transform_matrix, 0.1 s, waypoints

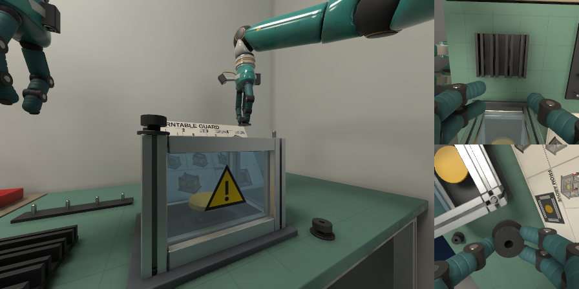R 584 -240 257, 0 0 -100, 97 -23 0, 23, tips 0 -19 145, 12 21 146, -12 19 146. L 448 172 236, 0 0 -100, 99 13 0, 43, tips 0 31 145, 12 -30 146, -12 -30 146. Base. Head -17 0. Camera 187 -27 174, 96 -30 0, -30 -96 0
right matrix: 0.233 0.972 0.002 0.584 0.972 -0.233 -0.001 -0.240 -0.001 0.003 -1.000 0.257; gripper: 0.023; thumb: 0.000 -0.019 0.145; index: 0.012 0.021 0.146; middle: -0.012 0.019 0.146
left matrix: -0.133 0.991 -0.004 0.448 0.991 0.133 -0.002 0.172 -0.002 -0.004 -1.000 0.236; gripper: 0.043; thumb: 0.000 0.031 0.145; index: 0.012 -0.030 0.146; middle: -0.012 -0.030 0.146
base: 0.000 0.000 0.000
head: -0.300 0.000

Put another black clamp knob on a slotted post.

right matrix: 0.008 1.000 0.005 0.579 1.000 -0.008 0.004 -0.218 0.004 0.004 -1.000 0.258; gripper: 0.009; thumb: 0.000 -0.007 0.141; index: 0.012 0.011 0.143; middle: -0.012 0.010 0.143
left matrix: -0.134 0.991 -0.003 0.448 0.991 0.134 -0.003 0.172 -0.002 -0.003 -1.000 0.237; index: 0.012 -0.029 0.146; middle: -0.012 -0.029 0.146
head: -0.297 0.000
